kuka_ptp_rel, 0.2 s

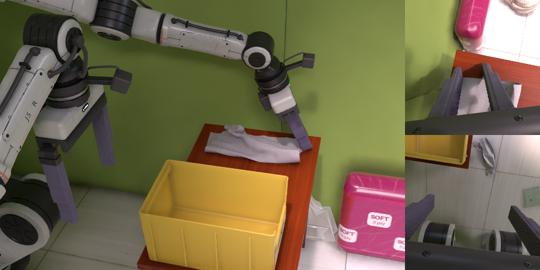R joints 61 3 -65 100 63 -115 84, 371 32 553, 0 0 -100, 0 -100 0, 128. L joints 54 30 -41 32 44 -54 15, 666 470 368, 38 14 -91, 34 -94 0, 35. Torso joints 10. Camera 752 -518 1107, -26 76 -59, 96 28 -6

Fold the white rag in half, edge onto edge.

R: PTP_REL {A1 0.00, A2 -0.02, A3 -0.01, A4 -0.08, A5 0.00, A6 0.01, A7 -0.04}
L: PTP_REL {A1 -0.06, A2 -0.25, A3 0.06, A4 -0.60, A5 0.02, A6 0.46, A7 -0.11}
